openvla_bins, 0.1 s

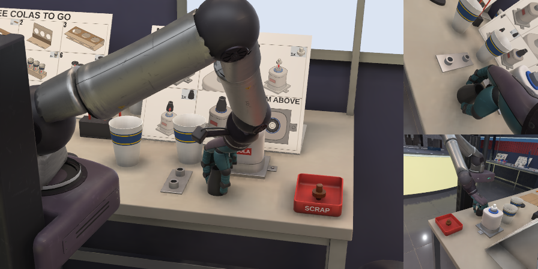R 35 107 1481, 0 91 41, -43 -37 82, 38, tips 15 19 124, 24 73 125, 6 72 125, -9 40 64, -21 39 57. Base. Camera 724, 0 -91 -41

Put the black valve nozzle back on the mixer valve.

128 128 128 128 128 128 61 128 129 129 128 127 128 128 126 129 128 128 127 128 128 127 128 128 128
